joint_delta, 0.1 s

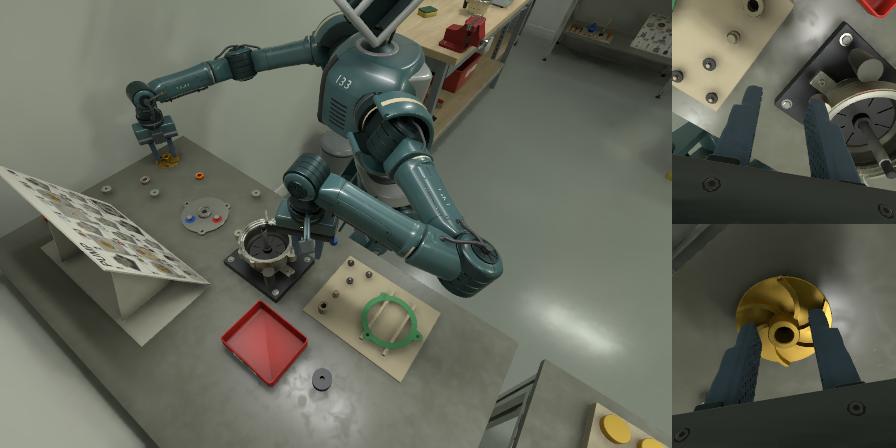R joints 75 16 -73 44 -109 88 -82, 621 -183 23, 0 0 -100, -95 -30 0, 36. L joints 119 99 -101 136 -80 106 -76, 262 375 181, -1 0 -100, 91 -41 -1, 32. Torso joints 407. Base. Camera 337 782 777, -19 -60 -77, -97 23 6

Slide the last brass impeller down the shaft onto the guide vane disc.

R500502499505498499503500 B500500500
